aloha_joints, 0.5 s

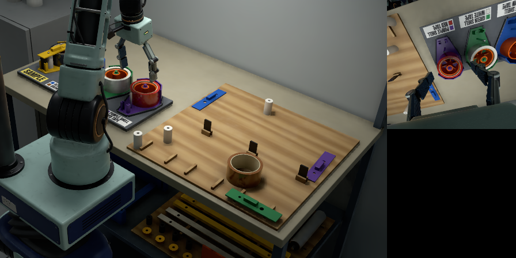R joints -25 23 5 106 -9 43 36, 479 233 133, 16 1 -99, -1 100 1, 108. Torso joints 352. Base. Camera -630 -768 954, 67 47 -57, 61 -79 7
[-0.441, 0.404, 0.091, 1.854, -0.153, 0.746, 0.620, 0.78, 0.352, 0.000, 0.000, 0.000]

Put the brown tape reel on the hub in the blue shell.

[-0.151, 0.270, 0.063, 2.063, -0.050, 0.714, 0.245, 0.78, 0.352, 0.000, 0.000, 0.000]
